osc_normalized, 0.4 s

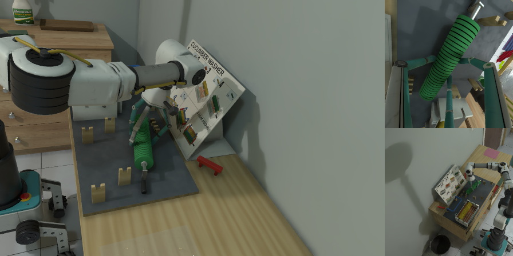R 474 -352 61, -27 6 -96, -93 23 27, 61, tips 0 -45 200, 27 18 200, -28 18 200. Base. Camera 245 -1051 635, 42 71 -57, 90 -41 16

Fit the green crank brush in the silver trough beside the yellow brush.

[0.000, 0.000, 0.000, 0.000, 0.000, 0.000, 0.52, 0.000, 0.141, -0.030, -0.055, -0.046, -0.032, 0.060, -0.050, -0.031, 0.000, 0.000, 0.000]
